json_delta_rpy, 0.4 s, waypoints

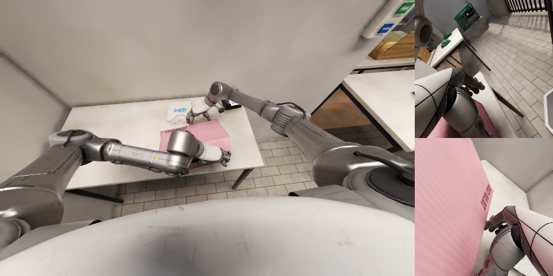R 626 -29 66, 0 0 -100, -2 100 0, 103, tips 9 -10 133, 24 106 137, 6 112 135, -12 113 132. L 338 -60 127, 5 0 -100, 5 100 1, 104, tips 9 10 133, 25 -111 135, 7 -112 136, -12 -113 131. Base. Camera 123 -9 723, 51 -7 -86, -13 -99 0

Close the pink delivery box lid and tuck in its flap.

{"right": {"position": {"x": -0.2, "y": 0.3, "z": 0.0}, "rotation": {"roll": 0.0, "pitch": 0.0, "yaw": 0.1}, "thumb": {"thumb_x": -0.3, "thumb_y": 0.1, "thumb_z": 0.0}, "index": {"index_x": 1.0, "index_y": 1.3, "index_z": -1.0}, "middle": {"middle_x": -0.1, "middle_y": -0.2, "middle_z": 0.0}, "ring": {"ring_x": 0.1, "ring_y": -0.1, "ring_z": 0.0}}, "left": {"position": {"x": 0.1, "y": -0.1, "z": -11.9}, "rotation": {"roll": 0.0, "pitch": 0.7, "yaw": 0.2}, "grip": 0.99, "thumb": {"thumb_x": 0.0, "thumb_y": 0.6, "thumb_z": 0.0}, "index": {"index_x": 0.1, "index_y": -1.5, "index_z": 0.2}, "middle": {"middle_x": 0.0, "middle_y": -0.1, "middle_z": 0.0}, "ring": {"ring_x": -0.6, "ring_y": -0.2, "ring_z": 0.5}}, "base": {"forward": -0.1, "left": -0.2, "turn_left": 0.0}}
